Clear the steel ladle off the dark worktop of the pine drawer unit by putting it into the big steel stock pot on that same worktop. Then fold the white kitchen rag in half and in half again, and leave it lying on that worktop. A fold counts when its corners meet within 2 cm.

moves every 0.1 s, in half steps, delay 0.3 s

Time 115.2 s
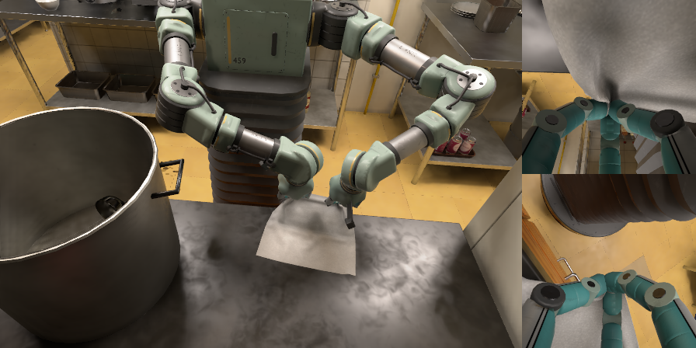C544 R532665403504589545584473547000t500492646i506499645m495506646e465588394 L564665398504589545412524460000t500507647i508495646m495498646e616583405

R500498503
R500496500
hold
R500496500
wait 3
R497496502t500527481i468485470m530479469
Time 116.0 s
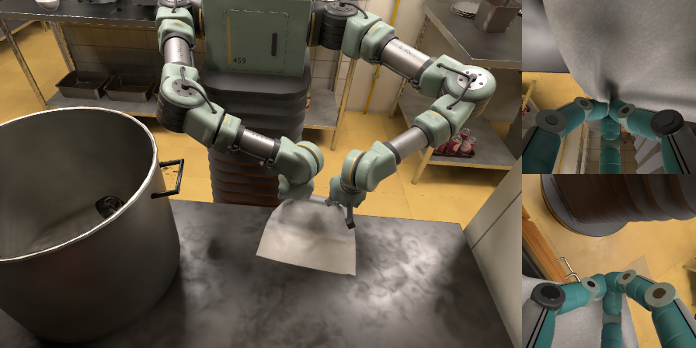C544 R532665403504589545584472547000t500492646i506499645m495506646e466588394 L564665398504589545412524460000t500507647i508495646m495498646e617583405

R495496504t500512490i482494485m516487484
R492494503t500491498i506507498m493500497
R490492503t500481501i518514502m481507501
R491486501496492498500t500479502i520516503m479508502
R490482500492482496500t500487502i515512503
R490474500491470494500t500496501i505505501m494503501
R486472498488464494500t500501500
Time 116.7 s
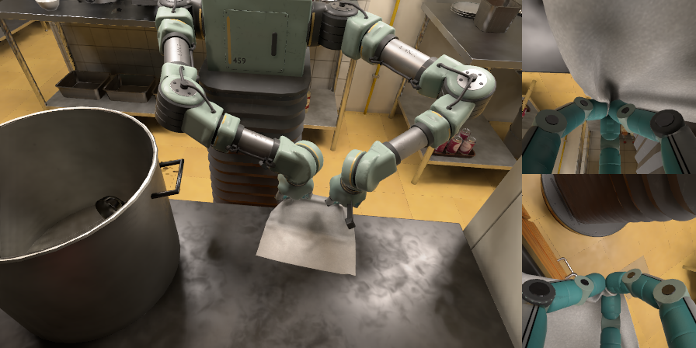C544 R532664403504589545584472547011t500484644i511503644m490507644e465588394 L564665398504589545412524460000t500507647i508495646m495498646e617583405

R483470497487462492500t500501500i499500500m501500500
R484472494486460491500
R481476491486460491500
R482480488487460492500
R481482487487460492500
